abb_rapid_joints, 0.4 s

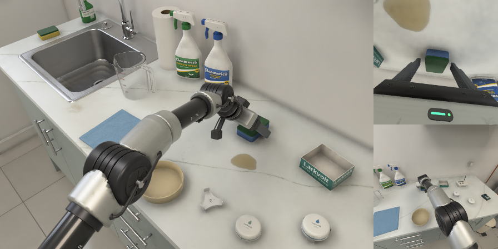R joints -14 69 -2 37 -9 38 17, 865 167 26, 62 2 -79, -4 100 0, 100. Torso joints 180. Camera 203 -322 769, 47 58 -67, 74 -67 -7
MoveAbsJ [-14.1,68.6,-2.3,36.7,-8.7,37.7,16.8], vmax, fine, tool0;
g_MoveTo 100.1;
Set_torso [180.0];

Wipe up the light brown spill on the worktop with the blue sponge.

MoveAbsJ [-14.1,68.7,-2.3,36.7,-8.7,37.7,16.9], vmax, fine, tool0;
g_MoveTo 40.2;
